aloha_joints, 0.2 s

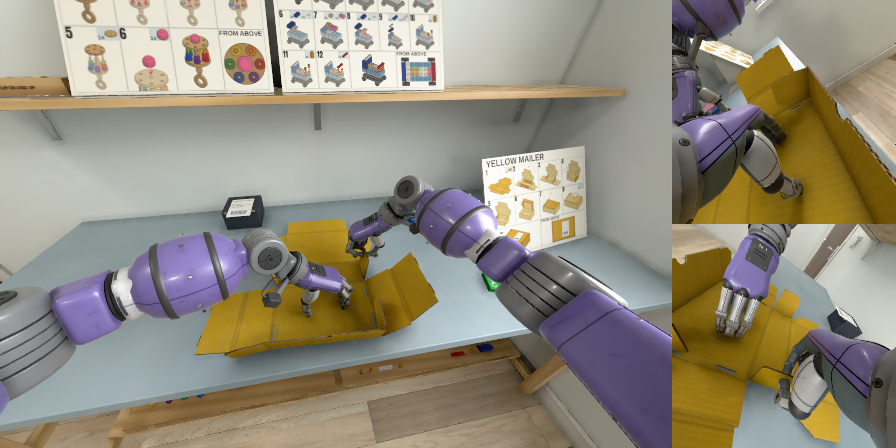R joints 95 26 -54 55 88 -76 -62, 632 -124 46, 1 -1 -100, 19 98 -1, 0, tips 18 35 105, 21 51 102, 6 46 71, -10 40 61. L joints 100 31 -85 93 85 -50 -22, 506 -18 17, 1 -1 -100, -19 98 -1, 68, tips 15 -5 124, 20 -87 126, 4 -88 125, -12 -89 122. Torso joints 363. Base. Head -6 35. Camera 192 -8 479, 81 -8 -58, -10 -100 0
[1.738, 0.542, -1.479, 1.625, 1.475, -0.865, -0.391, 0.71, 0.015, -0.005, 0.124, 0.020, -0.087, 0.126, 0.004, -0.088, 0.125, -0.012, -0.089, 0.122, 1.658, 0.447, -0.934, 0.962, 1.543, -1.319, -1.080, 0.00, 0.018, 0.035, 0.105, 0.021, 0.051, 0.102, 0.006, 0.046, 0.071, -0.010, 0.040, 0.061, 0.363, 0.000, 0.000, 0.000, -0.098, 0.619]

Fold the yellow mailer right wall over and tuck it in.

[1.732, 0.533, -1.495, 1.609, 1.462, -0.872, -0.389, 0.69, 0.015, -0.006, 0.124, 0.020, -0.087, 0.126, 0.004, -0.087, 0.125, -0.012, -0.089, 0.122, 1.630, 0.543, -0.970, 1.164, 1.544, -1.252, -0.984, 0.00, 0.020, 0.055, 0.094, 0.022, 0.041, 0.098, 0.006, 0.046, 0.068, -0.010, 0.041, 0.058, 0.362, 0.000, 0.000, 0.000, -0.099, 0.619]
